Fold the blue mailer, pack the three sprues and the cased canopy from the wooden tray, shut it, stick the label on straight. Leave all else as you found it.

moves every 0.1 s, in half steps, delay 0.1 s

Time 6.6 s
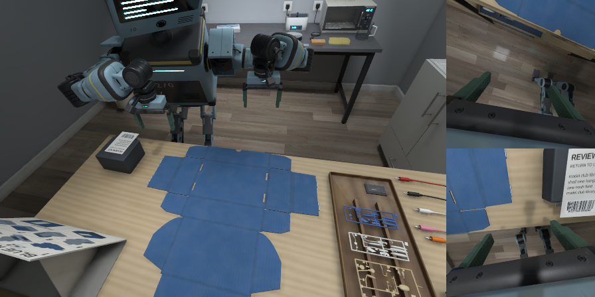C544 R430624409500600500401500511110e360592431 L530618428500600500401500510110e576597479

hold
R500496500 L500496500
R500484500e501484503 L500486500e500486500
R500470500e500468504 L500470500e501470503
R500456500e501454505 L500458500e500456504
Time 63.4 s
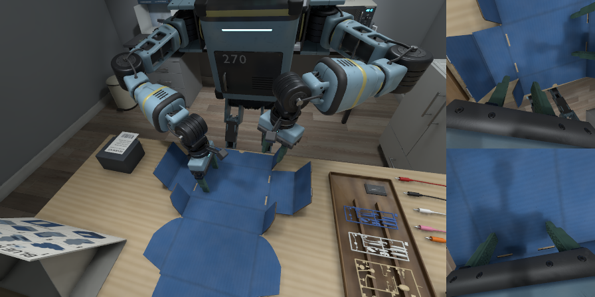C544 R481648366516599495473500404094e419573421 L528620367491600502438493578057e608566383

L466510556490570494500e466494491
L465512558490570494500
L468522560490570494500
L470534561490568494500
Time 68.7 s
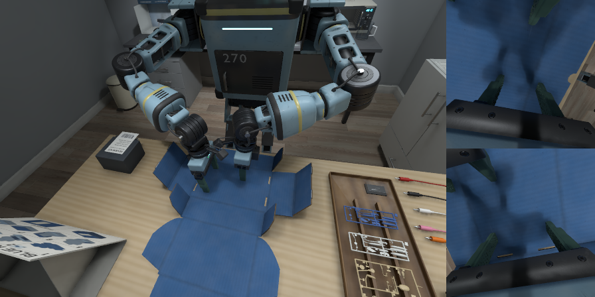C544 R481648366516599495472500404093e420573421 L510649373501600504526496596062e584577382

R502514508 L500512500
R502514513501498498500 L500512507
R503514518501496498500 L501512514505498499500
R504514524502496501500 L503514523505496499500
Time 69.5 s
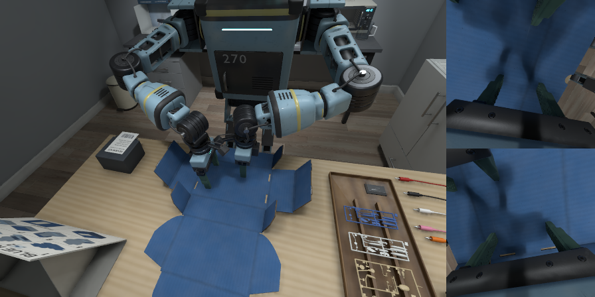C544 R482648370516599496477500403093e418573422 L511648378501600504523496597064e585578382

R503514514501498498500 L503508518505498499500
R503516511 L503494514
R502518508 L503476514503500499500
R500520507 L505466522492500502500e513474494
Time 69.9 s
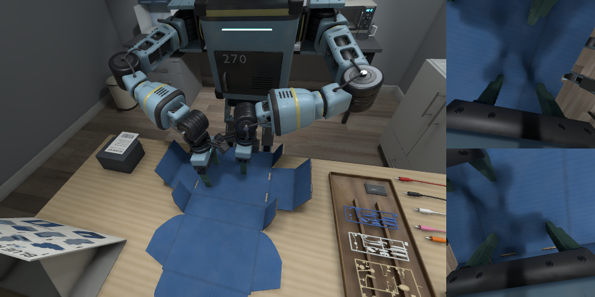C544 R482648371517598496477500403093e417573423 L511646381501600505522495597064e586577382

R500522507 L511472540481502505500
L515482552474502505500
L516484554470500507500
L515486556470500507500
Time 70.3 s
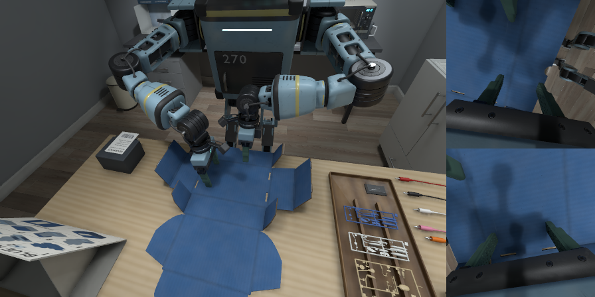C544 R482648371517598496477500403093e417573423 L514641391496599486523515596064e590573381

L514488553473502507500
L508492533484502504500
L503498511
L500502500
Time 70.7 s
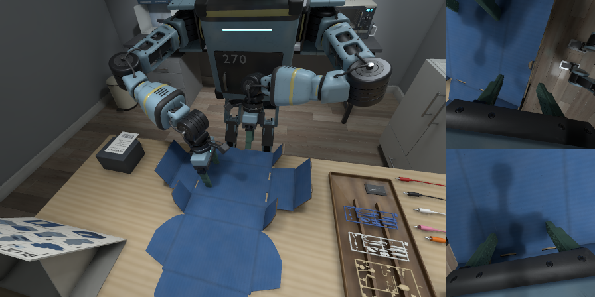C544 R482648371517598496477500403093e417573423 L516639398493596473523528593064e589573381

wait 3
L500502500
hold
L500502500
hold
hold
R503520511
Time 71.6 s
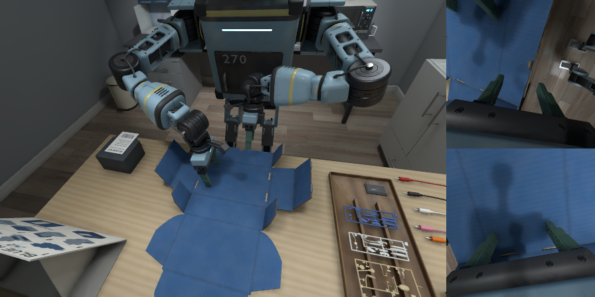C544 R482648371517598496477500403093e417573423 L516639399493596473523528593064e589573381

R505518515
R505518522
R508518526
R508518526
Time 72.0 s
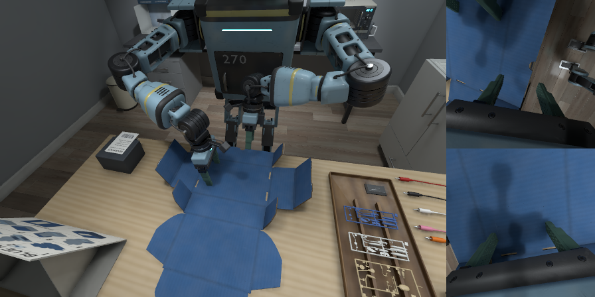C544 R483648373517598496477500403092e416573423 L516639398493596473523528593064e589573381

R506518525
R505518519
R506518518
hold
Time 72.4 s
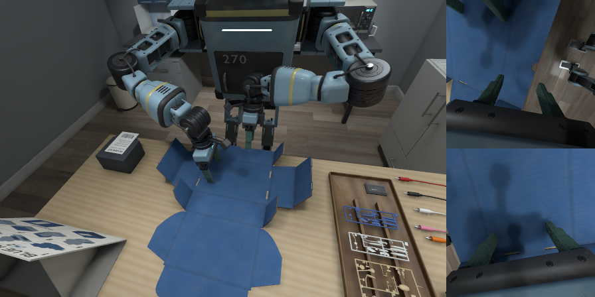C544 R484648376517598496477500403093e415573424 L516639398493596473523528593064e589573381

R503516511
R501506505
R500494500
R494492482500504500500e506490494
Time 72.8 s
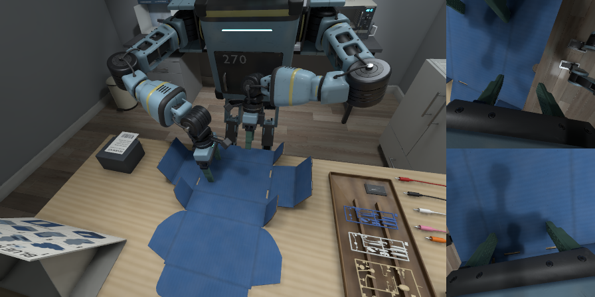C544 R484648377517599496478500403094e415573424 L516639398493596473523528593064e589573381

R490494466500508500500
R494508475
R498518492
R498522499
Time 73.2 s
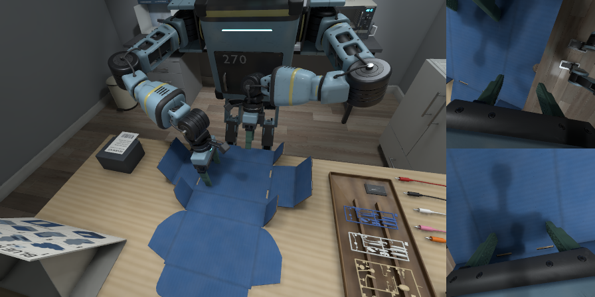C544 R482648372517599496474500403093e417573422 L516639398493596473523528593064e589573381

R499524502
hold
hold
hold
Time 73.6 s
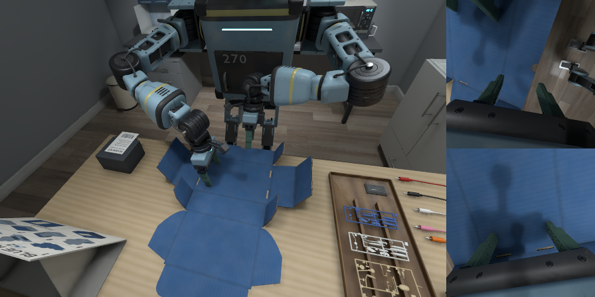C544 R482648372517598495474500403093e417573423 L516639399493596473523528593064e589573381

hold
L505510499492504502500
R499524502 L511520497481508505500
L509526496475506506500
L501526494474502508500
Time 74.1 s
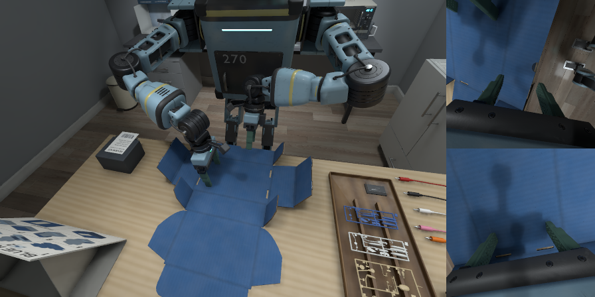C544 R482648372517599495474500403093e417573422 L518642399490593465525537590064e589576381

L496526491477500507500
L496524488481500505500
L496514484489500503500e489504503
L494508482495500501500
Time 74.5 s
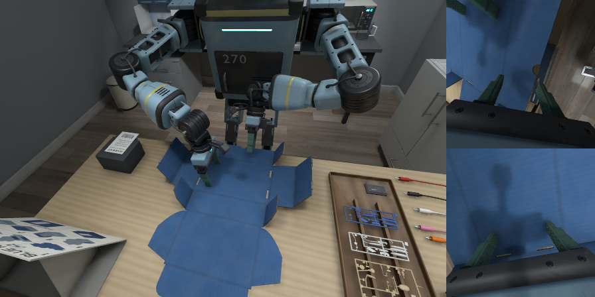C544 R482648372517599495474500403093e417573422 L517647397486586451524551582064e586579382

L494502482
L496498488
L499488490
L498482492
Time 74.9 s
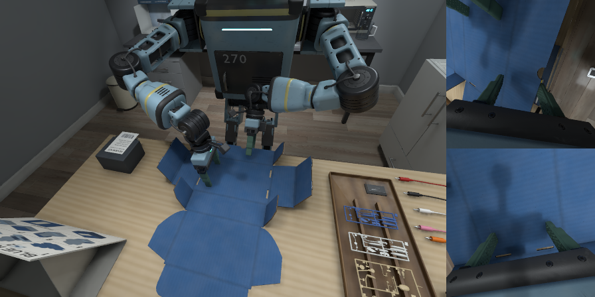C544 R482648372517599495474500403093e417573422 L517647395486585450524552582065e586578382

L499478490
L497476489
L498472487496500502500
L497470486493500503500
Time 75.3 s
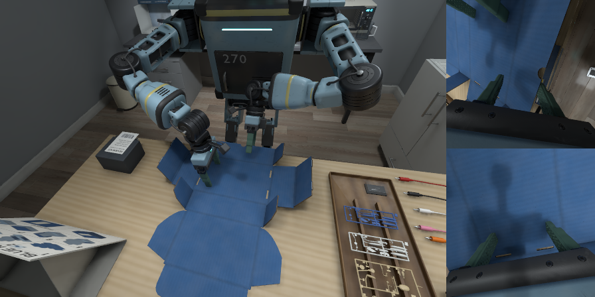C544 R483648371517598495474500404093e417573422 L517643394486585450523552582065e587576381

L496470484492500502500
L494470480492500502500
L493474473497500501500
L492480467508500498500
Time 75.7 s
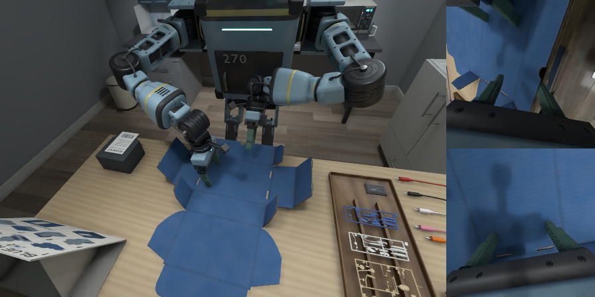C544 R483648371517598495473500404093e417573422 L516637392484582446523557579065e588572381

L491490457520498494500
L490500452534498490500e518470497
L489508453543500487500
L489514460551500486500
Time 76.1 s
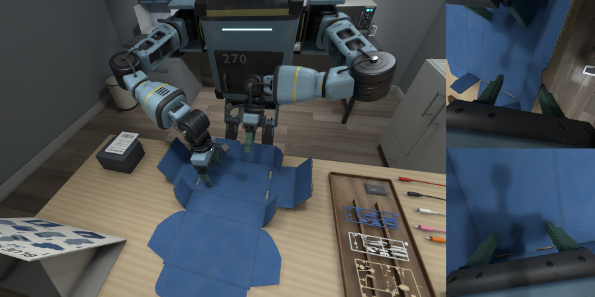C544 R483648371517598495473500404093e417573422 L514635384490592462525539589065e591567380

L490524470552500487500
L493536477547500489500
L493546484536500491500
L493546489525500494500
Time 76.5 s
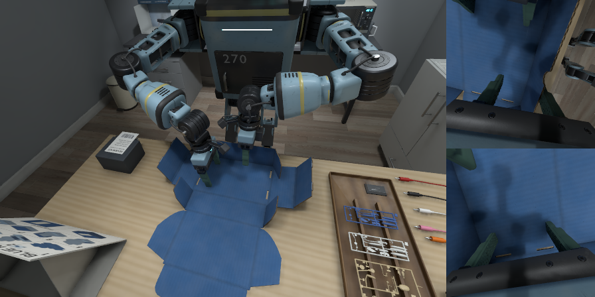C544 R483648371517598495473500404093e417573422 L513641380500600498528502596064e588571380

L495544492514500497500
L498536492
L500530496
L502526497
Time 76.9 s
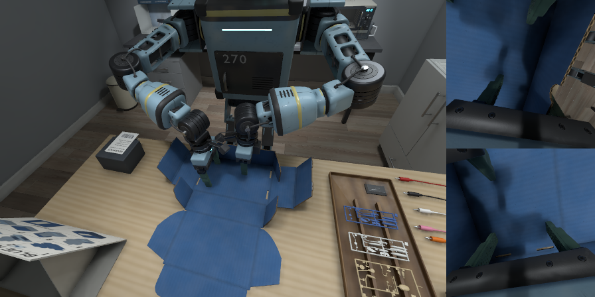C544 R483648371517598495473500404093e417573422 L512648379502600506528494596064e586575381

L501526498
hold
hold
R498496503
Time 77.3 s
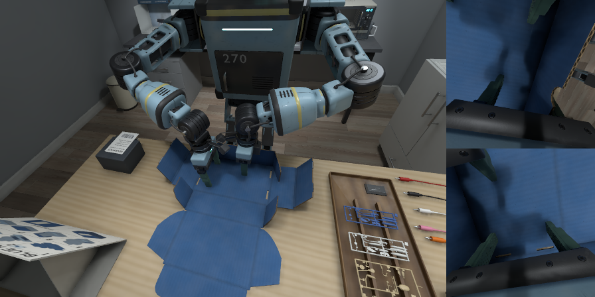C544 R483648371517598495473500404093e417573422 L512649379501600504528496596063e586575381

R496466502
R495426492500500500500
R492406483e493444500
R478416468502500504500
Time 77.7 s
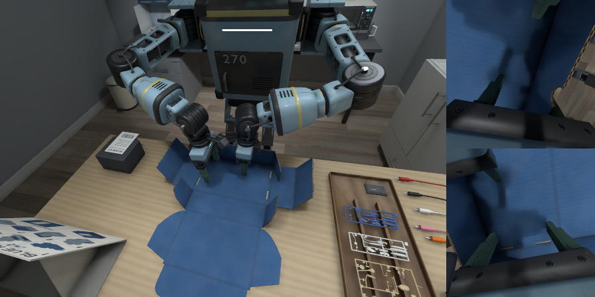C544 R482638371516599495473500404094e415566423 L512649379501600503528496596063e586575381

R459440452504500509500
R441476439504500512500
R429498429505502515500
R423512427506502518500
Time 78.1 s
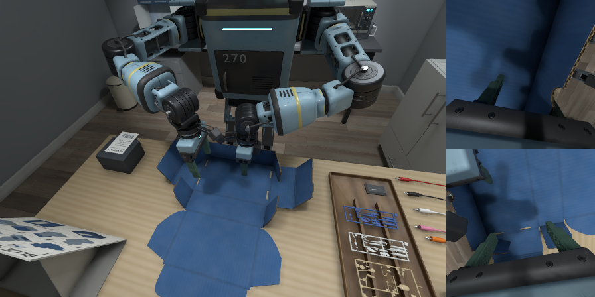C544 R472627361510600498473500404094e419562420 L512649379501600503528496596063e586575381

R429514431504500516500
R456510457503500511500
R484506483
R497504493
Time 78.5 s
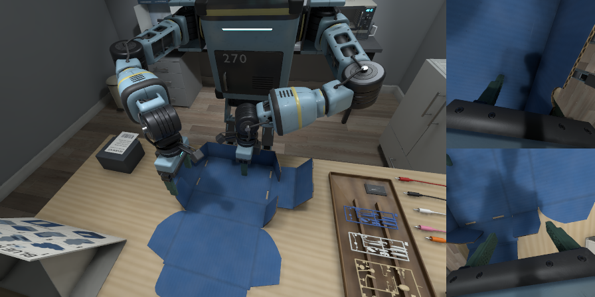C544 R460628350500600501473501404094e425563417 L512649379501600503528496596063e586575381

hold
R499508495
R496530491e504506498
R491552488500502500500e509518496
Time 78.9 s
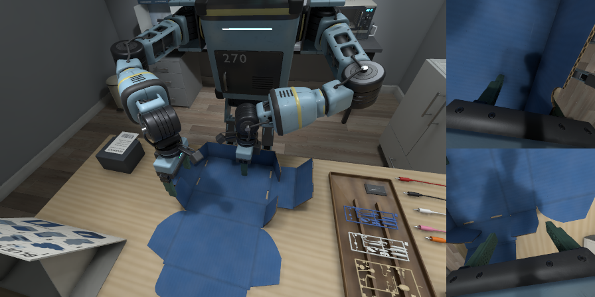C544 R460629350500600500473500404094e425563417 L512649379501600503528496596063e586575381

R494560491
R498554499
R504538512
R505514519
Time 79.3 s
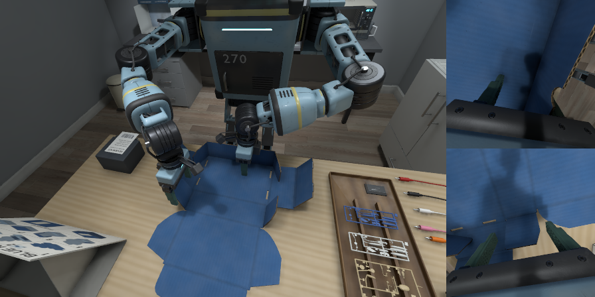C544 R460641350500600500472500404094e426568417 L512649379501600503527496596063e586575381

R505492519
R504480516500500500500
R508478521
R508478529
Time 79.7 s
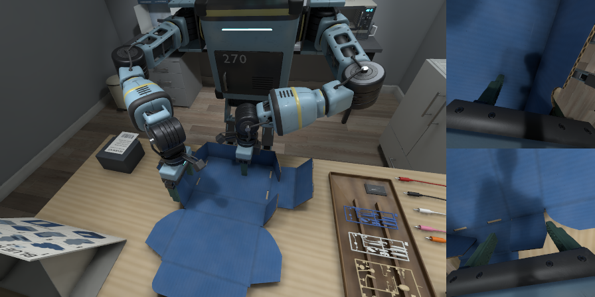C544 R461638353499600499472498404095e422566419 L512649379501600503527496596063e586575381

R511480532509500496500
R512482538516500496500
R514486542519498495500
R515492544519498495500e495492501
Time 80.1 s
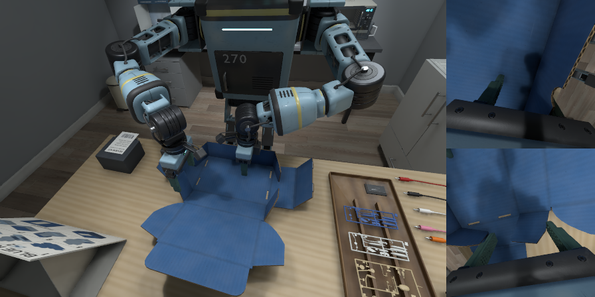C544 R462632359501600503471503404095e419563420 L512649379501600504528496596063e586575381

R513498543519500495500
R513502543516500496500
R513510543
R511516540505498499500
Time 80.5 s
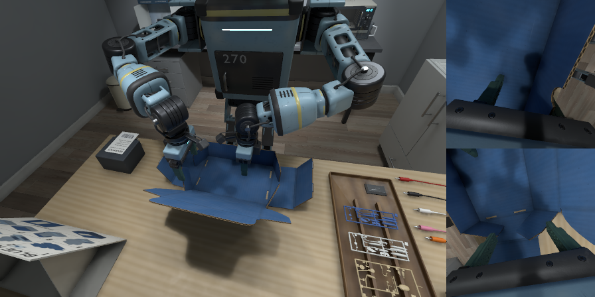C544 R465628367502600509472510405094e416561422 L512649379501600503528496596063e586575381

R510522534497498501500
R507526527489496503500
R502528515489496503500
R500528507496498500500
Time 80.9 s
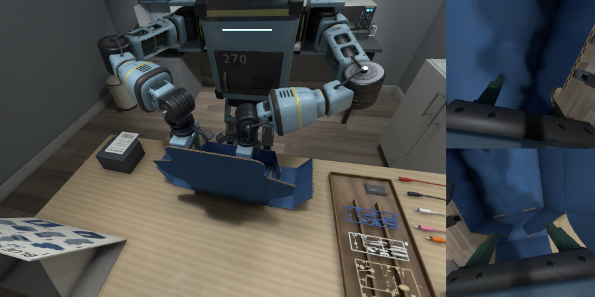C544 R467630373500600501473501404094e411561425 L512649379501600503528497596063e586575381

R499526502503500499500
R500526500
R511524497
R522524495508502498500
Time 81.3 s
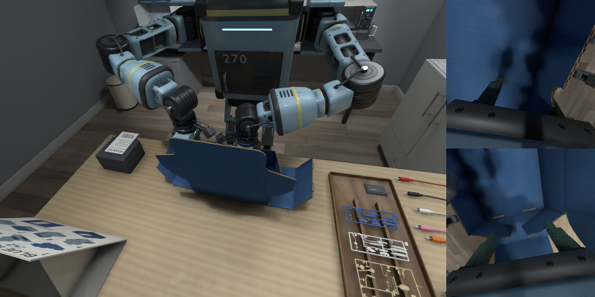C544 R467631374499600497473497404093e411561425 L512649379501600503528497596063e586575381

R530524493508504498500e528508482
R529526492e528508482
R527526493508502498500
R522528495508504498500
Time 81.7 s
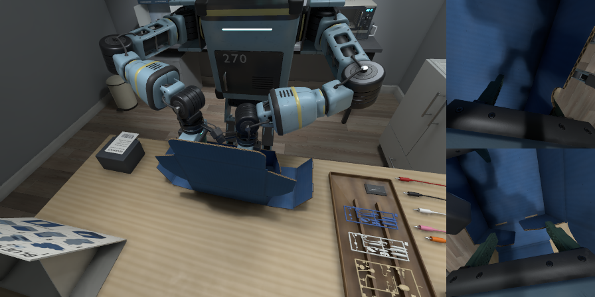C544 R473631372499600496470496405093e416560422 L512649379501600503528497596063e586575381

R512528496
R501528498
R496528500
hold
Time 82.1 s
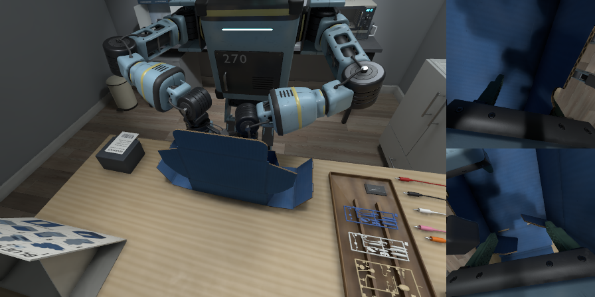C544 R476631372499600496469496405093e418561421 L512649379501600503528497596063e586575381

hold
hold
R493520500518498497500
R492512502525496494500
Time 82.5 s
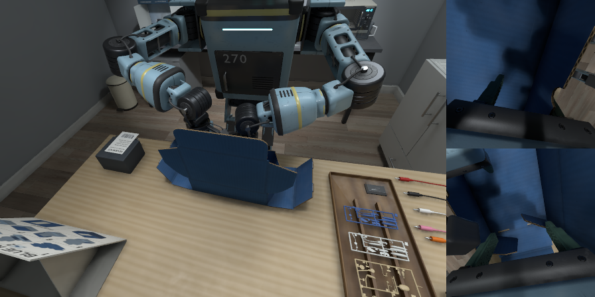C544 R476631372500600498470498405093e418561420 L512649379501600503528497596064e586575381

R488512504523488493500
R483512508518478494500
R480516509512472496500
R480516509509472496500
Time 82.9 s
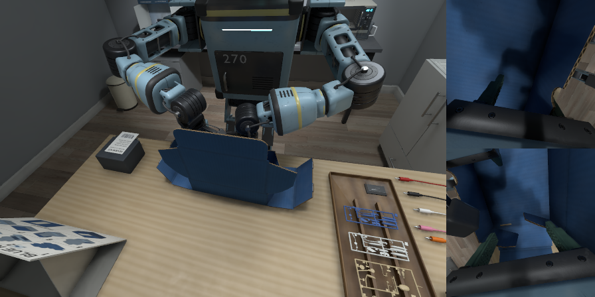C544 R474630373502600506484507402093e417562421 L512649379501600503528497596063e586575381

R480518509508474498500
R483518508507476497500
R490518505507484497500
hold
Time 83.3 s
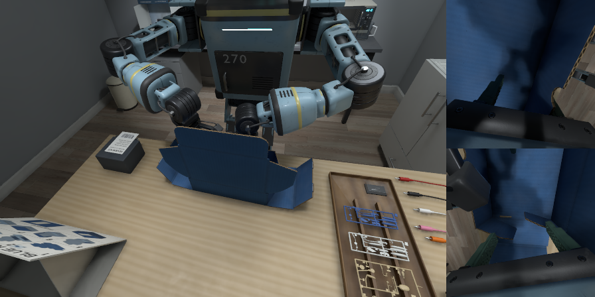C544 R471630375503600507500507400093e414562423 L512649379501600503528497596063e586575381

hold
R497520501499498502500e503498499
R497524501492496505500
R497526498490498505500
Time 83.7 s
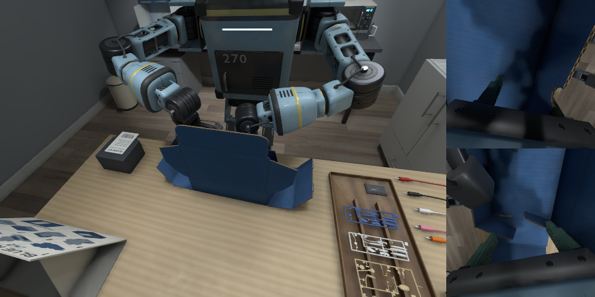C544 R471631375501600502501502400093e414561424 L512649379501600503528497596063e586575381

R497526498491500504500
hold
R499522502502500501500
R504522500502508501500
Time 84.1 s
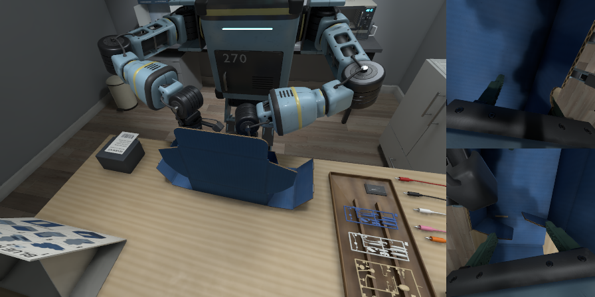C544 R471631374499600497501497400093e413561424 L512649379501600504528496596063e586575381

R510522499503516499500
R517524499503522499500
R519524500501526498500
R519524500501526498500
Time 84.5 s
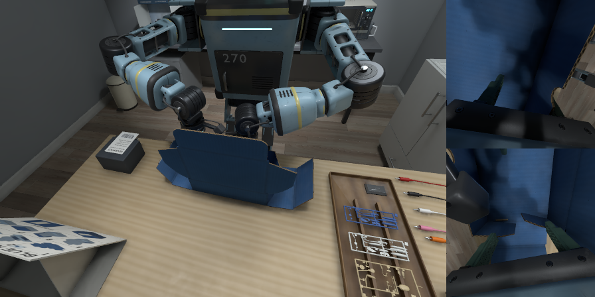C544 R473631373499600498487498401093e415561423 L512649379501600504528496596063e586575381

R518524501501526498500
R513524501501522498500
R510522499500516500500
hold
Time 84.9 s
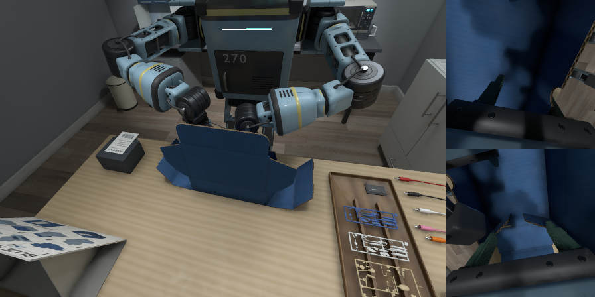C544 R476631374499600499472498404094e417562421 L512649379501600504528496596063e586575381

R501522498501504498500
hold
hold
L503496499508500498503
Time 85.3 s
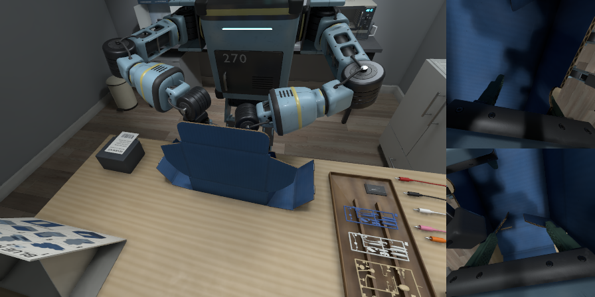C544 R476631374500600498471498404094e417562421 L512649379501600504527496596063e586575381

L505464503508500498503e506476494
R499522497 L505426503504500500497
L509406505503498499500
L516402500503494499500
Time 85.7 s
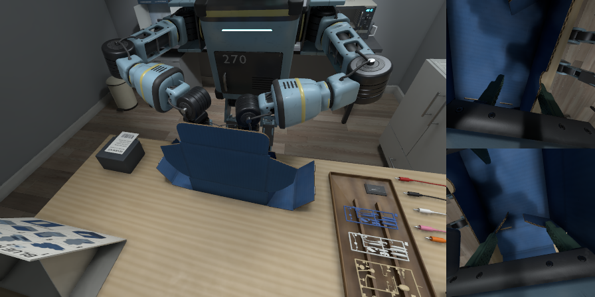C544 R476631374499600498471498404094e417562421 L513635380501600506527494596063e589568380

L526412492503484499500
L552448476504460500500e560470506
R501522498503500499500 L576484460508438502500e585488514
R498522499503498499500 L590498452509428505500e596500523
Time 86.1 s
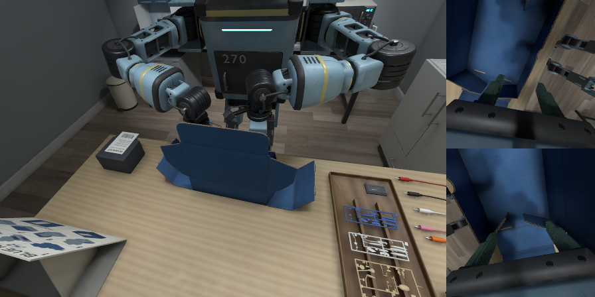C544 R476631374499600498471498404094e417562421 L524622375498600509499491600063e601561381

R497522501503496499500 L594496450507426504500e597500529
R496522502503494499500 L596494451508428502500e590500534
R495522504504492500500 L593496451508428502500e583500537
R495522504504490500500 L594500450507428504500e577500540
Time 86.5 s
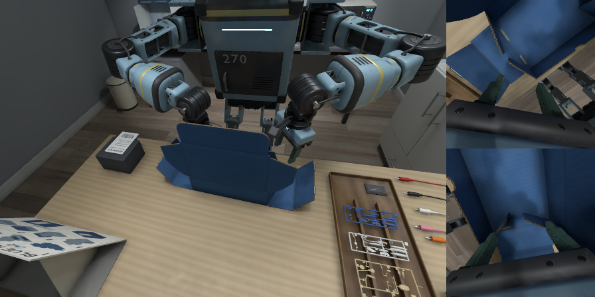C544 R476631373500600498474498403093e416562422 L545620365489599510447486584063e621561389

R495522504504492500500 L593510451508432502500
R497522505503494499500 L588518448506438501500
R497522505503496499500 L581526444504444500500
L577536444503448502500
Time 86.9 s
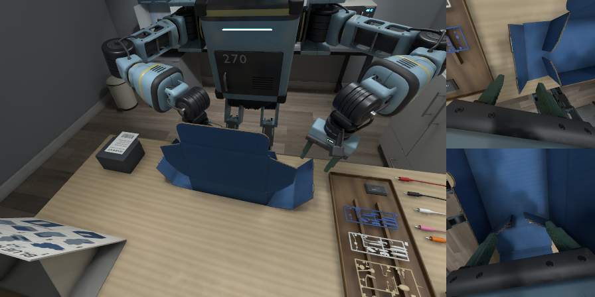C544 R476631373500600499478499403093e416562422 L564624354483598508415481549063e634563396

L565544451503454502500
L541560467502470501500e507516507
L517568484500488500500
L503548495500498500500
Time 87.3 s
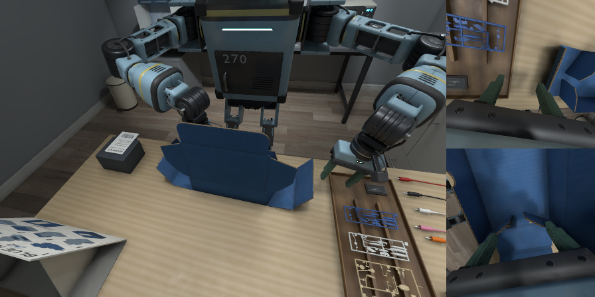C544 R476631374500600499478499403093e416562422 L574635346480598506406479527063e636567398

L501518498
hold
hold
R497522505502498501504 L475506506504500509500
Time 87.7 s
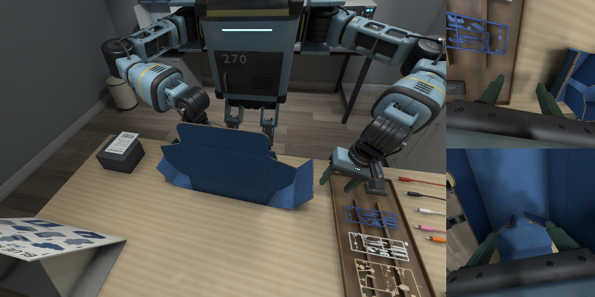C544 R476631374500600499478499403093e416562422 L574637346480598506406479528063e636567399

L451510512508500521500
L440506515508500526500
L441496516508500526500
R497524505 L440492517505500519500
